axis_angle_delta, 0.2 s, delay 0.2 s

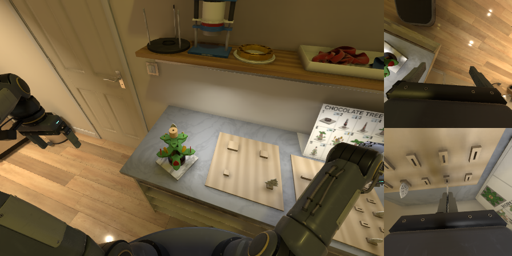R 329 -840 931, -21 -53 -82, 93 -37 1, 2. L 400 462 1164, 0 0 -100, 0 100 0, 110. Base. Camera 54 -3 1586, 70 -2 -71, -3 -100 0

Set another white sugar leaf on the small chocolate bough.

right position: 1.2 3.2 3.2; rotation: 0.02 0.02 1.00 3.7; gripper: 0.5
left position: 0.0 0.0 0.0; rotation: -0.92 0.39 0.03 0.1
base: 0.0 0.0 0.0
